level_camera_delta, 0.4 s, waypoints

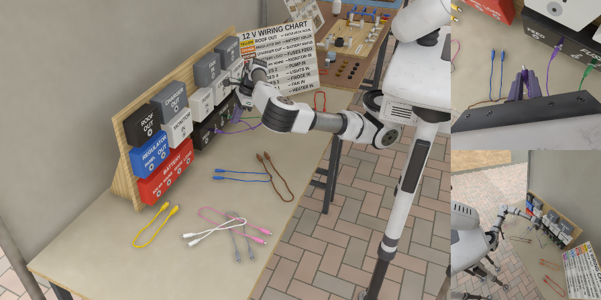R -3 876 1334, -39 92 -8, -21 -1 98, 12. Base. Camera 1051, -3 61 79, 100 4 0

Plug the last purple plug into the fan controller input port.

R503411539499556500488
